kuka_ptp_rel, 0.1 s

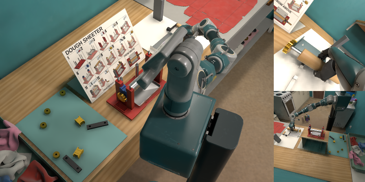R joints 149 121 -139 43 113 -48 -70, 247 -773 47, 17 -5 -98, 95 -28 17, 34, tips 14 19 124, 24 68 125, 6 68 126, -10 42 57, -22 41 51. Torso joints 783. Base. Camera -39 460 1220, 25 -55 -80, -91 -41 0

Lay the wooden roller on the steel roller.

PTP_REL {A1 0.39, A2 0.32, A3 0.62, A4 0.08, A5 -1.07, A6 -0.36, A7 0.20}
GRIP(19.5)
SET_torso({t1 0.9})
